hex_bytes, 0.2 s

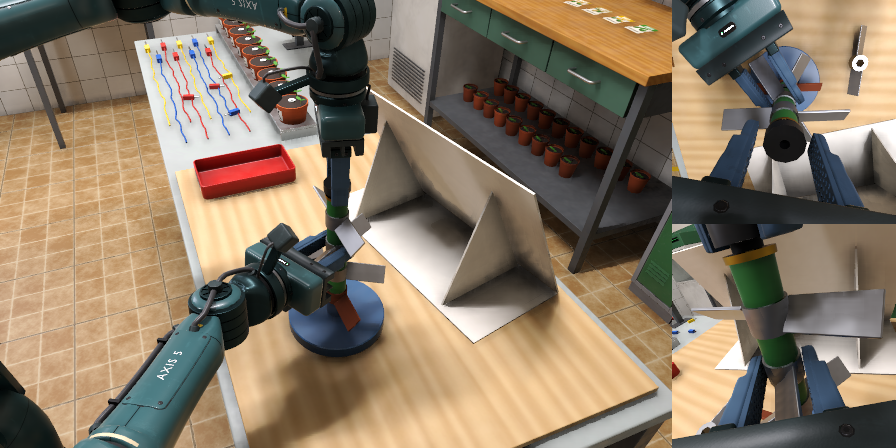R 1 486 548, 62 17 77, 78 0 -63, 33. L 3 383 551, 0 100 0, -11 0 99, 46. Camera 656, 0 63 77, 100 0 0

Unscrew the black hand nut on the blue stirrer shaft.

800800800800800800FFF7F68017FF80180080FF13
